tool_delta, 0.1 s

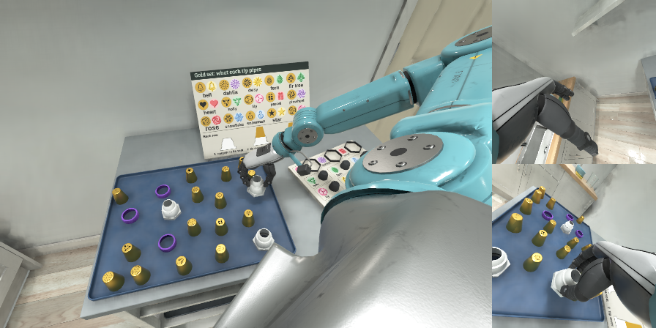R 30 490 401, 0 100 0, -99 0 16, 32, tips 15 22 124, 21 69 125, 4 69 125. L -505 -25 28, 0 100 0, 79 0 -62, 96, tips 15 12 123, 21 -106 124, 4 -106 125. Base. Head -52 46. Camera 1401, 0 72 69, 100 0 0

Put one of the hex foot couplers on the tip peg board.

R490489478500500506486t501516496i499488497m500495498 B500500500
